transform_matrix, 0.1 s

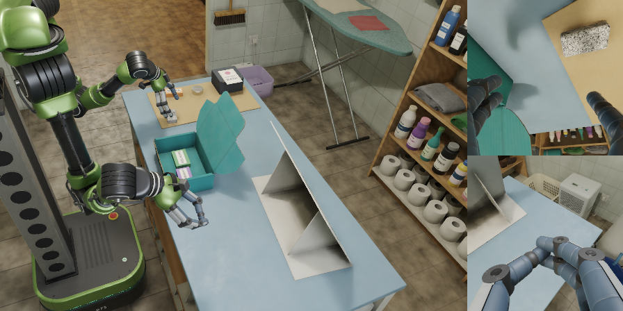R 355 -618 243, 54 -54 -65, -71 -71 0, 0, tips 0 -2 144, 12 -2 143, -12 -2 143. L 470 39 123, 33 -22 -92, 55 84 -1, 102, tips 0 60 146, 12 -59 147, -12 -59 147. Base. Camera 162 -1158 1025, 32 65 -69, 92 -40 6
right matrix: 0.455 -0.707 0.541 0.355 -0.457 -0.707 -0.540 -0.618 0.764 -0.001 -0.645 0.243; gripper: 0.000; thumb: 0.000 -0.002 0.144; index: 0.012 -0.002 0.143; middle: -0.012 -0.002 0.143
left matrix: -0.771 0.546 0.329 0.470 0.499 0.838 -0.220 0.039 -0.396 -0.006 -0.918 0.123; gripper: 0.102; thumb: 0.000 0.060 0.146; index: 0.012 -0.059 0.147; middle: -0.012 -0.059 0.147
base: 0.000 0.000 0.000

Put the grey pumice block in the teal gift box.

right matrix: 0.453 -0.707 0.542 0.355 -0.457 -0.707 -0.540 -0.618 0.765 -0.003 -0.644 0.244; thumb: 0.000 0.019 0.130; index: 0.012 -0.012 0.137; middle: -0.012 -0.015 0.136
left matrix: -0.859 0.306 0.409 0.478 0.235 0.948 -0.215 0.105 -0.454 -0.089 -0.887 0.117; gripper: 0.103; thumb: 0.000 0.061 0.146; middle: -0.012 -0.060 0.147
